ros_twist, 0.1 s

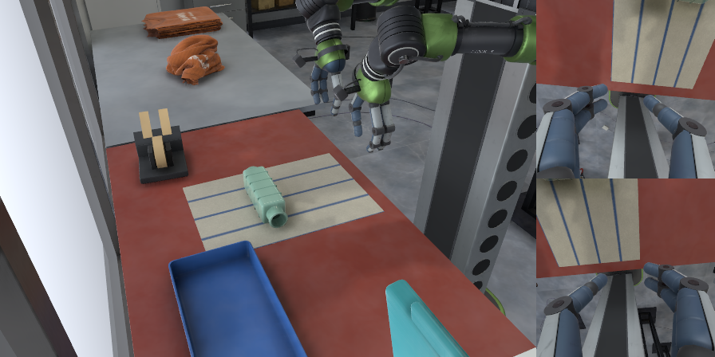R 292 -90 175, 0 -1 -100, -1 -100 1, 50, tips 0 -34 146, 12 33 146, -12 34 147. L 292 87 174, 0 2 -100, -1 -100 -2, 49, tips 0 34 146, 12 -33 146, -12 -33 146. Base. Camera 752 764 635, -27 -77 -57, -93 36 -4

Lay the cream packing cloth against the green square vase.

right_twist: {linear: {x: -0.001, y: 0.001, z: -0.063}, angular: {x: 0.00, y: 0.00, z: 0.00}}
right_gripper: {position: 0.050}
right_thumb: {thumb_x: 0.000, thumb_y: 0.000, thumb_z: 0.000}
right_index: {index_x: 0.000, index_y: 0.000, index_z: 0.000}
right_middle: {middle_x: 0.000, middle_y: 0.000, middle_z: 0.000}
left_twist: {linear: {x: 0.000, y: 0.000, z: -0.074}, angular: {x: 0.00, y: 0.00, z: 0.00}}
left_gripper: {position: 0.050}
left_thumb: {thumb_x: 0.000, thumb_y: 0.000, thumb_z: 0.000}
left_index: {index_x: 0.000, index_y: 0.000, index_z: 0.000}
left_middle: {middle_x: 0.000, middle_y: 0.000, middle_z: 0.000}
cmd_vel: {linear: {x: 0.000, y: 0.000}, angular: {z: 0.00}}
